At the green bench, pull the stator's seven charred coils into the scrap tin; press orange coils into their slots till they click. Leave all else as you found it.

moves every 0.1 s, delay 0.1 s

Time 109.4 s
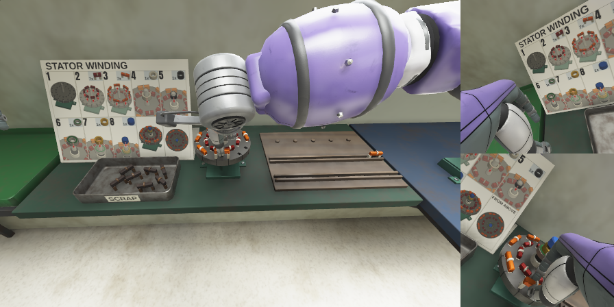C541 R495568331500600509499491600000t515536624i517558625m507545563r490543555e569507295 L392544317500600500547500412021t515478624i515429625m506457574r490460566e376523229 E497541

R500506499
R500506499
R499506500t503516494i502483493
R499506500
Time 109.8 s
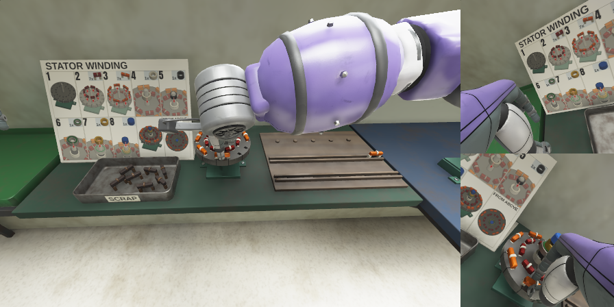C541 R495570331500600509499491600000t515537624i516558626m507545563r490543555e569508295 L392544317500600500547500412021t515478624i515429625m506457574r490460566e376523229 E497541

R500506499
R500506499
hold
R500500500
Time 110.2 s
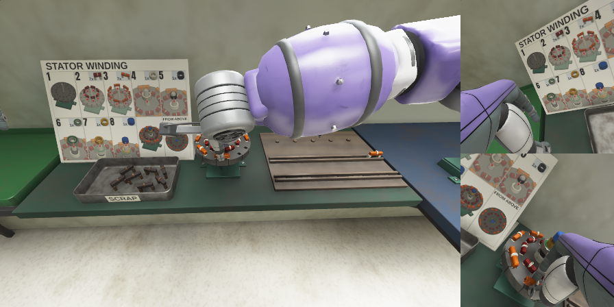C541 R495571332500600509499491600000t515537624i516558625m507545563r490543555e569509296 L392544317500600500547500412021t515478624i515429625m506457574r490460566e376523230 E497541

hold
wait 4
R500500499t502509498i501490497
R500499499t500501500i500499500
R501499499t500499500i500501500
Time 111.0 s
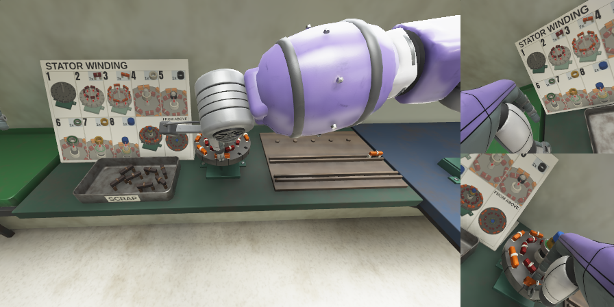C541 R495571331500600509499491600001t515536624i516559626m507545563r490543555e569508295 L392544317500600500547500412021t515478624i515429625m506457574r490460566e376523229 E497541

R501499500t500498500i500501500
R501497500t500498499i500501499
R501493501t500501500i500498500
R503487501t500496500i499503499
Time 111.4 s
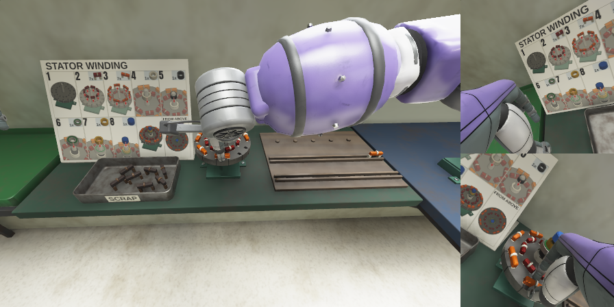C541 R495570331500600509499491600003t515535624i516561626m507545563r490543555e569508295 L392544317500600500547500412021t515478624i515429625m506457574r490460566e376523229 E497541

R510484501
R526487501m500500502r500499502
R543492501t500498500i500501500m500500504r500499505e541498483
R555497503499500500500t500498500m500499504r500499506e551501476
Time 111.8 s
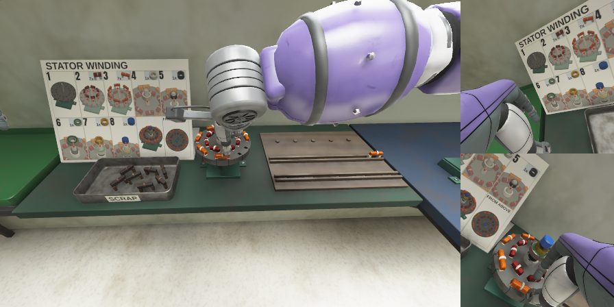C541 R506564332500600509499491600008t515531624i515564625m507544565r490542558e580506291 L392544317501600500547500412021t515478624i515429625m506457574r490460566e376523229 E497541

R562499504m499499507r500499505e555507470
R563502506498499500500m499500505r500499505e553511466
R563502509498499500500m499501504r500499504e547513464
R564503510m500500502e541514463
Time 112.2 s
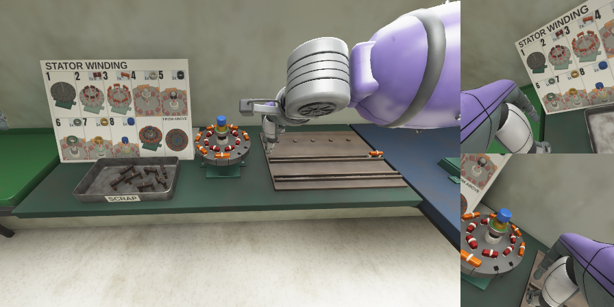C541 R529564334500600507498493600009t515530624i515564625m506544571r490541564e603510277 L392544317501600500547500412021t515478624i515429625m506457574r490460566e376523229 E497541

R562504510498500500500m500500502r500500502
R562504510m500500502r500500501
R562504511498500500500m500500502
R562505511
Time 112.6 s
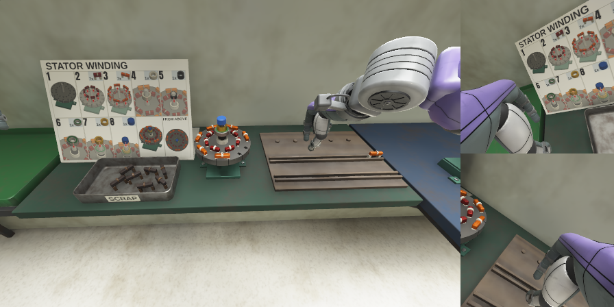C541 R556566339500600505498495600009t515530624i515564625m506544573r490540566e616517262 L392544317500600500547500412021t515478624i515429625m506457574r490460566e376523229 E497541

R565507513498499499500e515511474
R561509513e510506480
R561510515499500500500
R561509517499500500500
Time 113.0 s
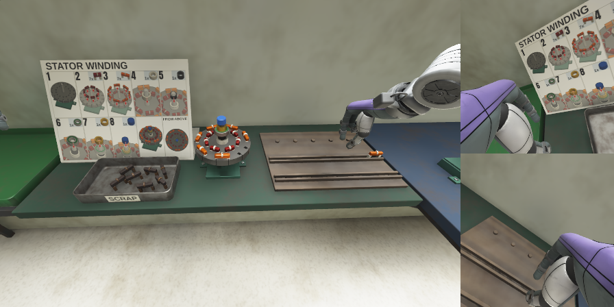C541 R583569344500600502497498600009t515529624i515564625m506543574r490540566e621521253 L392544317500600500547500412021t515478624i515429625m506457574r490460566e376523229 E497541

R562508518
R558510518499500500500
R551515517
R531518512
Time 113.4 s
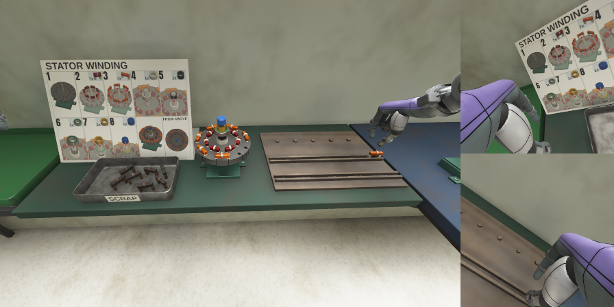C541 R609574352499600500497500600009t515529624i515564625m506543574r490540566e621524255 L392544317500600500547500412021t515478624i515429625m506457574r490460566e376523230 E497541

R515517505
R505510501
hold
R499501500500500499500
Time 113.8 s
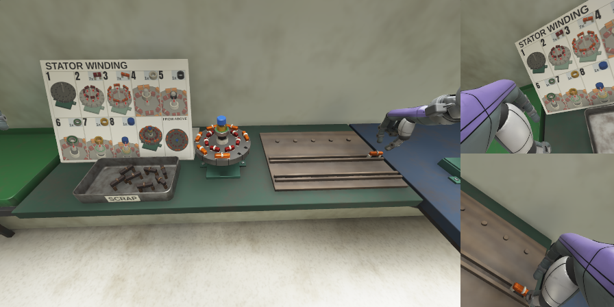C541 R615579354499600500497500600009t515529624i515564625m506543574r490540566e620525256 L392544317500600500547500412021t515478624i515429625m506457574r490460566e376523230 E497541

hold
hold
hold
hold
R499505500500499500500
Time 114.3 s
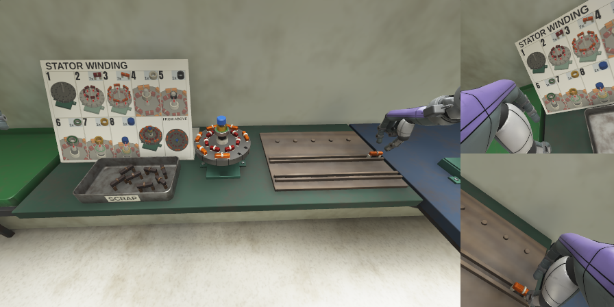C541 R615579354500600500497500600009t515529624i515564625m506543574r490540566e620525256 L392544317500600500547500412021t515478624i515429625m506457574r490460566e376523230 E497541

R497511499e500500501
R497515499
R498514500t501502500i500499500
R499510500t500504500i500497500
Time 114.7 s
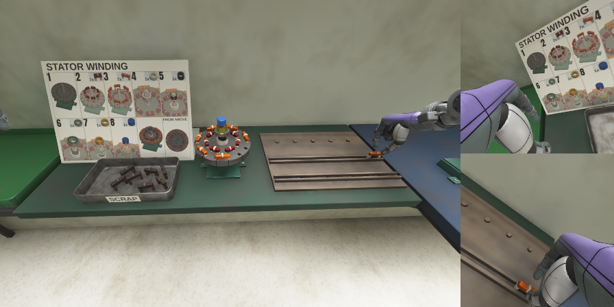C541 R614585354500600500496500600009t515530624i515564625m506543574r490540566e620527257 L392545317500600500547500412021t515478624i515429625m506457574r490460566e376523230 E497541

R500505500
Rt500503500i500496500
Rt500503500i500496500
Rt500503500
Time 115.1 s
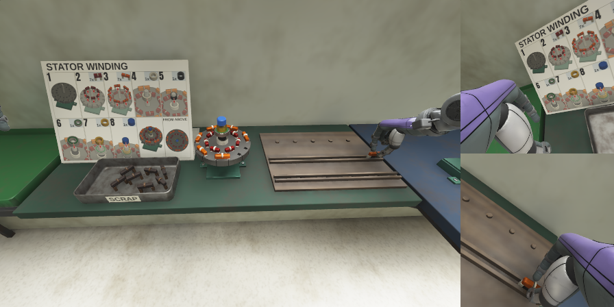C541 R614587354500600500496500600003t515534624i516560625m506543574r490540566e620527257 L392545317500600500547500412021t515478624i515429625m506457574r490460566e376523229 E497541

R500499500t500503500
R500493501t501504499i501495499
R499486501t501510496i502489496m500500497r500500497
R496475500t502515494i503484493
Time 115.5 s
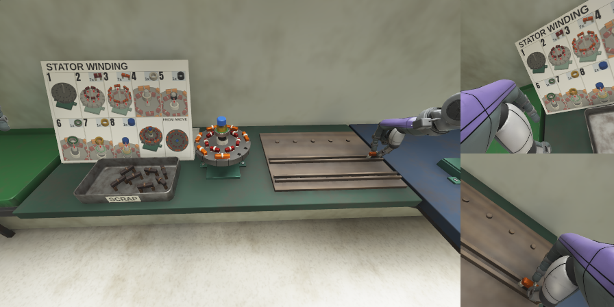C541 R614585354500600500496500600001t515535624i516559625m506543574r490540566e620526257 L392545317500600500547500412021t515478624i515429625m506457574r490460566e376523229 E497541

R490468498500499500500m500500497r500500497
R474467497500495500500t501516495i502485495m500500497r500500497
R457471495500491500500m500500497e499489499 Le501500500
R444478493500488500500m500500497r500500497e498489501
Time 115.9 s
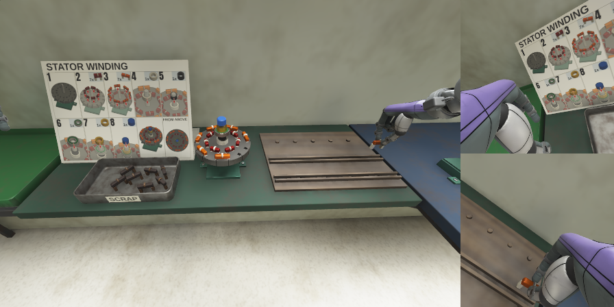C541 R606572353500600500491500600000t515536624i516558625m506544570r490540562e620523256 L392545317500600500547500412021t515478624i515429625m506457574r490460566e376523229 E497541

R437484492500486500500e496491506
R435490492500484500500t502515495i503485494m500500497r500501497e494493510
R436494491500483501500e493494512
R437495492500482501500e491494515
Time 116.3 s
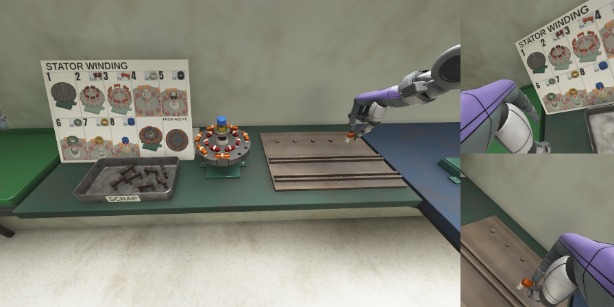C541 R579565349501600501470499595000t515536624i516557625m506544567r490541558e618519259 L392544317500600500547500412021t515478624i515429625m506457574r490460566e376522229 E497541

R436494493501482501500m500500497r500501498e487492520
R436494492500482501500e484492523
R435492492500481501500e482492524
R436493492500482501500t503515495m500501499r500501499e478490526
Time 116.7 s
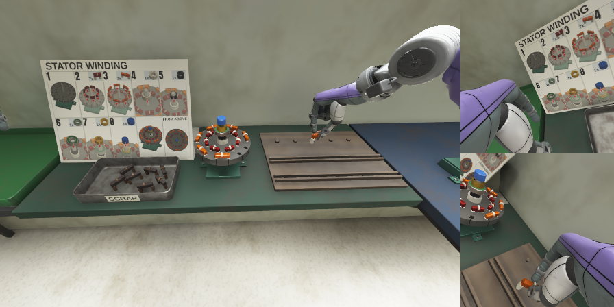C541 R551563346500600502445498584000t515536624i517557625m506544563r490542556e611515269 L392544317500600500547500412021t515478624i515429625m506457574r490460566e376522229 E497541

R437495492500484501500e476491526
R436495491501485501500e473493527
R438496491501487501500e472493525
R447499492500491501500e472493522
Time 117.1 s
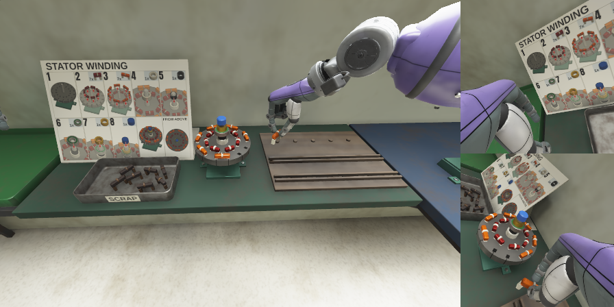C541 R524560342499600502427497568000t515536624i517557625m506545563r490543555e599512280 L392544317500600500547500412021t515478624i515429625m506457574r490460566e376522229 E497541

R458502493500494501500e478495516
R475508495
R490511497
R498509498
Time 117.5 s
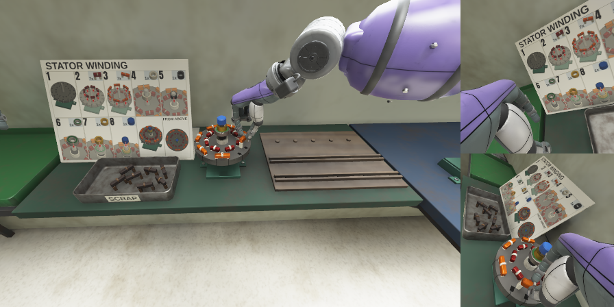C541 R509562339498600502422497563000t515536624i517557625m506545563r490543555e593511285 L392544317500600500547500412021t515478624i515429625m506457574r490460566e376522229 E497541

hold
hold
hold
R501501500500501500500
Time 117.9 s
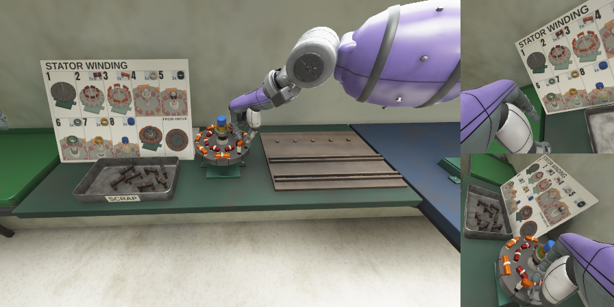C541 R508564339497600502422497563000t515536624i517557625m506545563r490543555e593511285 L392544317500600500547500412021t515478624i515429625m506457574r490460566e376522229 E497541

R501502500501504500500
R501503500502504501500
R501505500t504516494
R501506500
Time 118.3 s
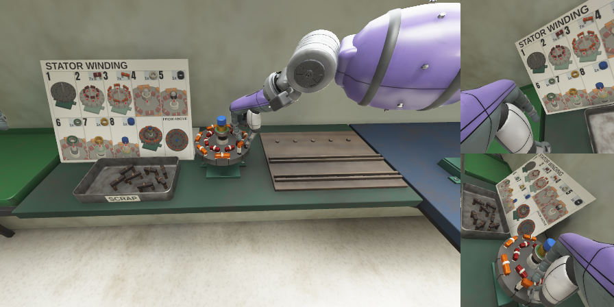C541 R509565339497600504425495566000t516536624i517557625m506545563r490543555e594511285 L392544317500600500547500412021t515478624i515429625m506457574r490460566e376522229 E497541

R501505500
R500506500
R500506500
R500506500
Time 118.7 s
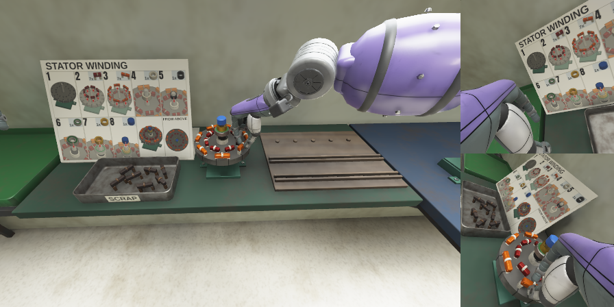C541 R509568339497600504425495566000t516536624i517558625m506545563r490543555e594513285 L392544317500600500547500412021t515478624i515429625m506457574r490460566e376522229 E497541

R501506500
R500506500
R500506500
R500505500
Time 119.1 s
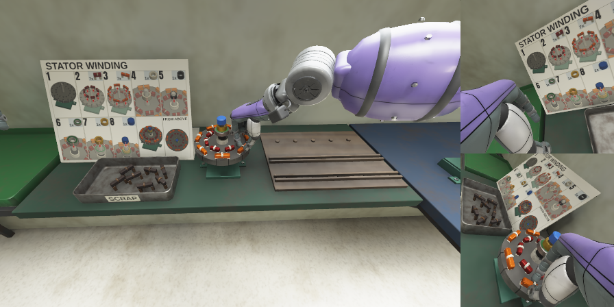C541 R509570339497600504425495566000t516536624i517557625m506545563r490543555e594514285 L392544317500600500547500412021t515478624i515429625m506457574r490460566e376522229 E497541

R501505500
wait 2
R500502500t501508497i500491497
R501501501t500501500i500499500
R501501501t500499500i500501500
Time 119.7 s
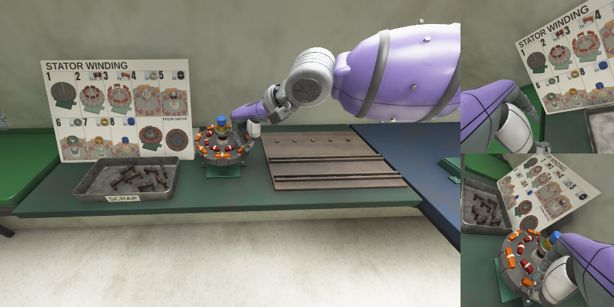C541 R509570339496600504425495566001t516535624i516558625m507545563r490543555e594514285 L392544317500600500547500412021t515478624i515429625m506457574r490460566e376522229 E497541

Rt501499500i501502500
R500498500t500498500i500502500
R500494500500501500500t500501500i500499500
R501483500t500496500i500504500m500500501r500500501e500490497
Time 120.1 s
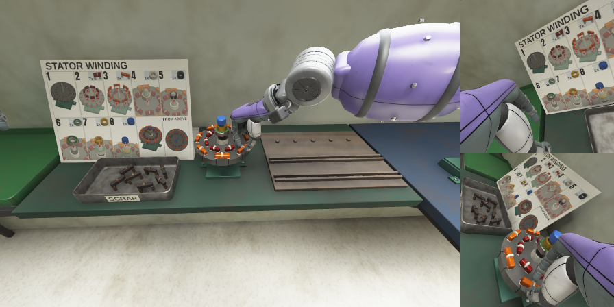C541 R509569339497600504425495566004t516534624i517560626m507545563r490543555e594513285 L392544317500600500547500412021t515478624i515429625m506457574r490460566e376522229 E497541

R507472500500502500500t499490500i499510500m500500502r500498505e503484493
R522466496500507499500t499489500i499511500m500499507r500497506
R538467491499511499500t499492500m500500506r500498507
R551474486498515499500i499503500m500500506r500499505
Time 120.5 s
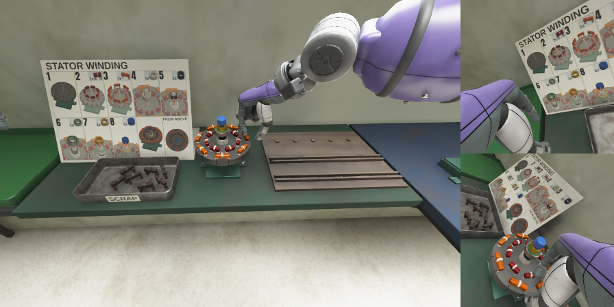C541 R518556337498600504432496573019t515524624i516571626m507544569r490540562e600508279 L392544317500600500547500412021t515478624i515429625m506457574r490460566e376522229 E497541

R558480483498518499500m500499505r500500504e536506464
R561484482498518499500e535518464
R563486483498518499500m500500502
R560487485498516499500m500500501
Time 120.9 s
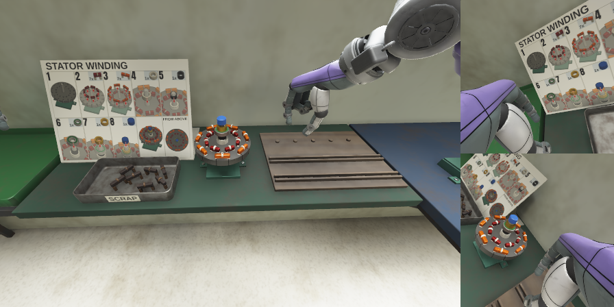C541 R547548330499600502456498590020t515522624i515572626m507543573r490540566e615513263 L392544317500600500547500412021t515478624i515429625m506457574r490460566e376522229 E497541

R554487487498513499500
R542491489498509499500
R528495492499504499500
R514497496
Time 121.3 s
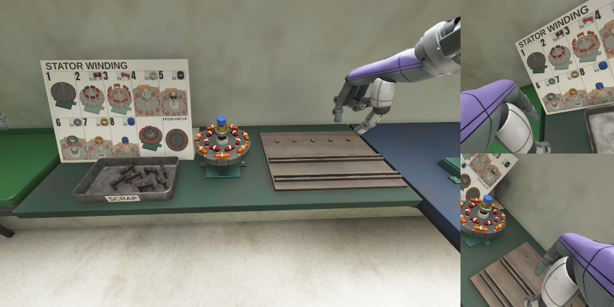C541 R562544325500600500466499594020t515522624i515572626m507543574r490540566e621517251 L392544317500600500547500412021t515478624i515429625m506457574r490460566e376522229 E497541

hold
hold
hold
hold
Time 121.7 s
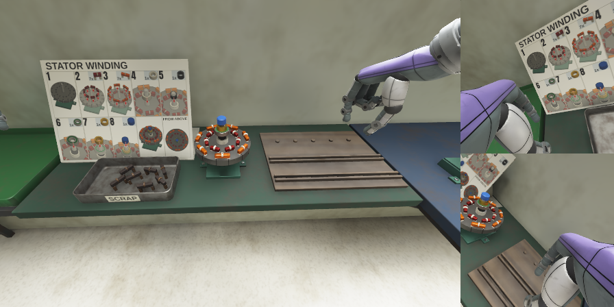C541 R563544325500600500466500594020t515522624i515572626m507543574r490540566e622517250 L392544317500600500547500412021t515478624i515429625m506457574r490460566e376522229 E497541

hold
hold
hold
hold
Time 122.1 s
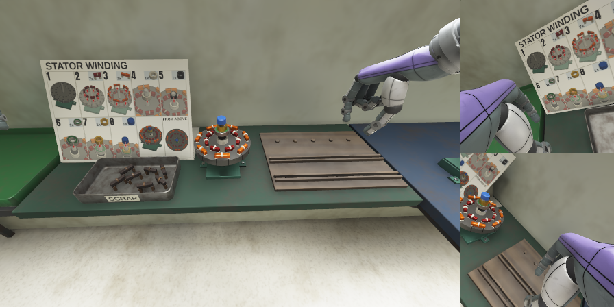C541 R563544325500600500466500594020t515522624i515572626m507543574r490540566e622517251 L392544317500600500547500412021t515478624i515429625m506457574r490460566e376522229 E497541

hold
hold
hold
hold
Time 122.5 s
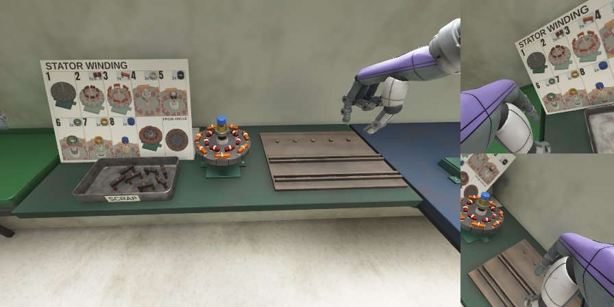C541 R563544325500600500466500594020t515522624i515572626m507543574r490540566e622517251 L392544317500600500547500412021t515478624i515429625m506457574r490460566e376522229 E497541

done
